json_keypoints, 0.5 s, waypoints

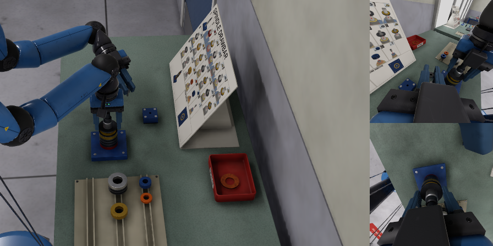R 450 160 966, 0 0 -100, 100 1 0, 55. L 518 259 1019, 43 -83 -34, -89 -46 0, 14. Base. Camera 452 -1014 2175, 14 69 -71, 99 -13 6
{"right": {"points": [450.7, 160.2, 1086.3, 413.0, 159.7, 966.4, 487.7, 160.5, 966.2]}, "left": {"points": [465.9, 359.1, 1059.9, 502.7, 251.0, 1019.2, 533.3, 266.9, 1019.2]}, "base": [0.0, 0.0, 0.000]}

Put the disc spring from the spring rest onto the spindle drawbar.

{"right": {"points": [450.6, 160.0, 1076.3, 417.9, 159.8, 956.4, 482.7, 160.5, 956.2]}, "left": {"points": [465.7, 359.2, 1059.2, 508.7, 254.3, 1018.5, 526.8, 263.7, 1018.5]}, "base": [0.0, 0.1, 0.000]}
